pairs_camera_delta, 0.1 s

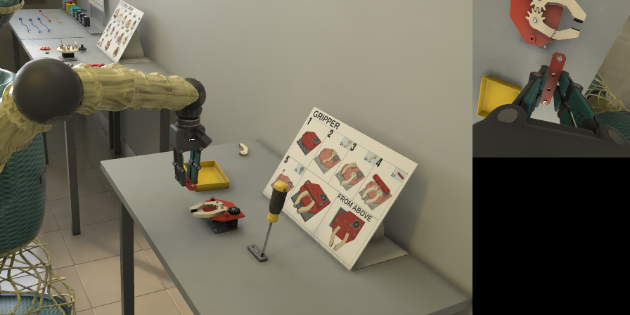R -136 50 1473, -6 91 41, -89 14 -44, 21. Base. Camera 769, 7 -91 -41

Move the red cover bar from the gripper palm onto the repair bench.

position x=-24 y=+22 z=+26 rotation rx=+0.2 ry=-0.2 rz=+0.4 grip=-21 | base forward=+0 left=+0 turn_left=+0.0
